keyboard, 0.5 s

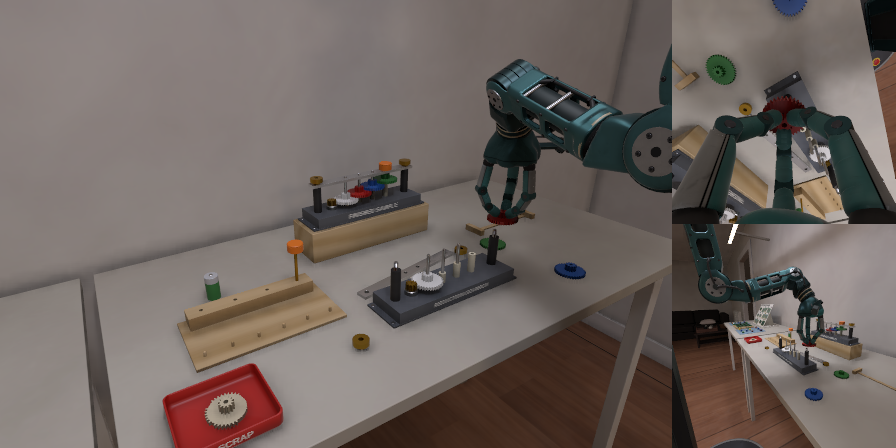R 309 320 780, 0 100 1, -50 1 -87, 10, tips 0 -12 151, 11 6 151, -13 8 152. Base. Camera 1257, -1 40 92, 100 3 0

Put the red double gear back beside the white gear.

> a83 f2 s46 x10 middle 0 -1 -1
